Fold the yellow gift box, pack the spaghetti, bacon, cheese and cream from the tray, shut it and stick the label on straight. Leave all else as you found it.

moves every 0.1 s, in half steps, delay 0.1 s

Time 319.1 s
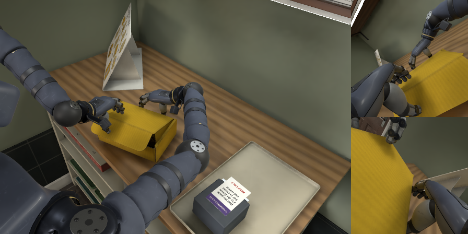C541 R480679461469594514415466540082t515498625i521595626m504595625r487596622l472597606e513639369 L451658427516594531459535416068t514497624i521413625m504414625r488412622l472410609e372583427

L503498508503500499500t501495500
L504498506
Ri501501500 L503500503503500499500t501494500
L501500503
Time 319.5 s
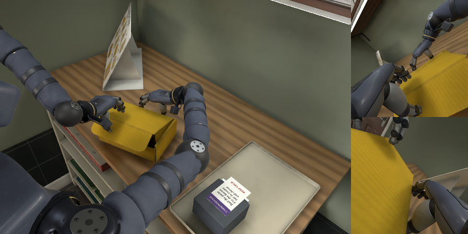C541 R480679461469594514415466540082t515498625i521594625m504595625r487596622l472597606e513639369 L452658428516593532459536416067t515496624i521413625m504414625r488412622l472410609e372583427

Lt501494500
Lt500495500
Ri501501501 Lt500495500
Lt500495500
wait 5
Lt499496501
Ri500500499
hold
hold
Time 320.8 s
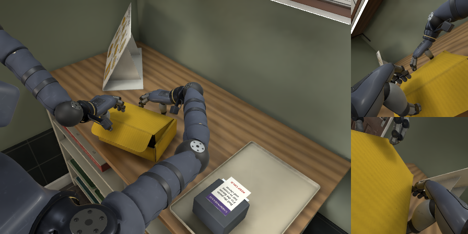C541 R480679461469594514415466540082t515498625i521595625m504595625r487596622l472597606e513639369 L452658428516593533459537416064t515493625i521413625m504414625r488412622l472410609e373583427

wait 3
Ri501501500 Lt499497499
L500502500500500500500t499501500i500496500m500496500r500497500l500497499
L502504501492500503500t499502500
L503506503482500508500t500503500r500497500
L500508504476500512500t500508500i500495500m500494500r500494500l500495498e482498501
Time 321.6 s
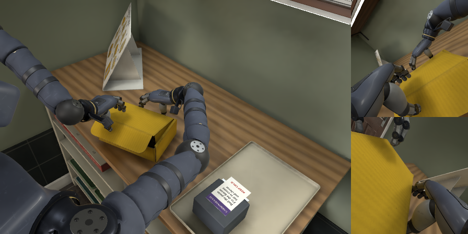C541 R480679461469594514415466540082t515498625i521595625m504595625r487596622l472597606e513639369 L452658428514595529459532415069t514494625i521410626m504410625r488410622l472408608e372583428

L500508504475500514500i500496500m500496500r500496500l500497499e485498500
L501506503481500510500t500511499i500494500m500494500r500494500l500495498e490502503
Ri501501501 L501506498487500506500t501508499m500496500e494502504
L499504493t501506499
